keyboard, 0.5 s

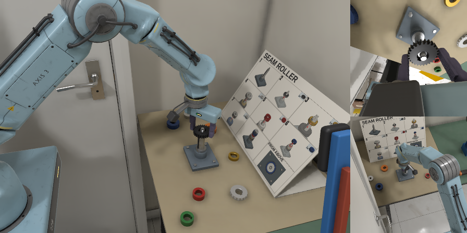R 61 545 682, 0 100 0, 83 0 -56, 55. Base. Camera 668, 0 60 80, 100 0 0

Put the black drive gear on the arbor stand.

> d1 f6 x10
